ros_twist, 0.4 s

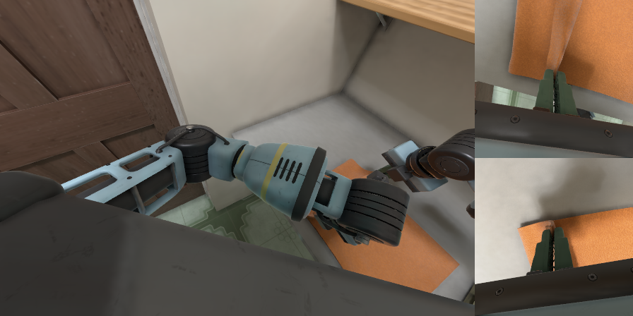R 527 -338 876, 38 -4 -92, -71 -65 -26, 4. L 365 -166 877, 32 -10 -94, -72 -67 -17, 4. Base. Head 14 55. Camera 180 17 1308, 56 14 -82, 24 -97 0

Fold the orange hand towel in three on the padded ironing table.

right_twist: {linear: {x: -0.036, y: -0.035, z: -0.051}, angular: {x: 0.07, y: -0.06, z: 0.00}}
right_gripper: {position: 0.000}
left_twist: {linear: {x: -0.034, y: -0.034, z: -0.048}, angular: {x: 0.03, y: -0.03, z: 0.00}}
left_gripper: {position: 0.000}
cmd_vel: {linear: {x: 0.000, y: 0.000}, angular: {z: 0.000}}
head: {pan: 0.00, tilt: 0.00}
